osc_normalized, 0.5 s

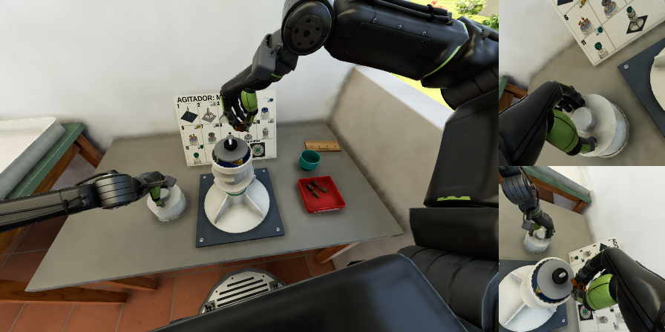R 424 -83 341, 0 -1 -100, 65 76 -1, 10, tips 15 33 124, 21 57 125, 4 60 126, -13 53 122, -28 54 109. L 456 195 80, 0 0 -100, -100 0 0, 60, tips 15 -9 124, 21 -84 125, 4 -84 125, -12 -85 122, -28 -87 109. Camera 97 -19 581, 62 -16 -77, -25 -97 0

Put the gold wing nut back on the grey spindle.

[-0.076, 0.193, -0.034, 0.000, 0.004, 0.143, 1.00, -0.001, 0.012, -0.006, 0.002, -0.009, -0.005, 0.000, 0.000, 0.000, 0.000, 0.000, 0.000, 0.000, 0.000, 0.000, 0.001, 0.000, 0.000, 0.000, 0.000, 0.000, -0.24, 0.000, 0.000, 0.000, 0.000, 0.000, 0.000, 0.000, 0.000, 0.000, 0.000, 0.000, 0.000, 0.000, 0.000, 0.000]
